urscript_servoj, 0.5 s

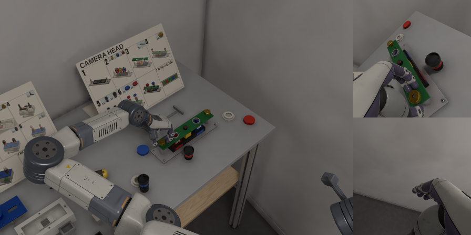R joints 117 13 -83 93 -100 96 -101, 519 42 274, 0 0 -100, 100 0 0, 96, tips 15 -12 123, 21 106 124, 4 106 125, -13 107 122, -28 104 102. L joints 68 142 -84 113 114 -42 -17, 194 639 79, -1 0 -100, -95 -31 1, 30, tips 15 -24 125, 24 -69 125, 7 -69 125, -10 -40 61, -22 -40 55. Torso joints 605. Base. Camera -17 -206 1097, 21 67 -72, 95 -30 0
servoj([2.0404, 0.2273, -1.4432, 1.6289, -1.7371, 1.6676, -1.7583]) # right
rq_move(0) # right
set_thumb([0.015, -0.012, 0.123]) # right
set_index([0.021, 0.106, 0.124]) # right
set_middle([0.004, 0.106, 0.125]) # right
set_ring([-0.013, 0.107, 0.122]) # right
set_little([-0.028, 0.104, 0.102]) # right
servoj([1.1908, 2.4865, -1.4581, 1.9735, 1.9829, -0.7275, -0.3022]) # left
rq_move(175) # left
set_thumb([0.015, -0.024, 0.125]) # left
set_index([0.024, -0.069, 0.125]) # left
set_middle([0.007, -0.069, 0.125]) # left
set_ring([-0.010, -0.040, 0.061]) # left
set_little([-0.022, -0.040, 0.055]) # left
set_torso([0.605])
set_base([0.000, 0.000, 0.0000])

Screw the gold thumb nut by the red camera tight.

servoj([2.0424, 0.2254, -1.4424, 1.6294, -1.7364, 1.6692, -1.7563]) # right
servoj([0.7728, 2.5534, -1.3862, 2.1637, 1.3952, -0.4687, 0.9147]) # left
set_index([0.024, -0.068, 0.125]) # left
set_middle([0.007, -0.068, 0.125]) # left
set_ring([-0.010, -0.040, 0.064]) # left
set_little([-0.022, -0.040, 0.058]) # left
set_base([0.000, 0.000, 0.0003])
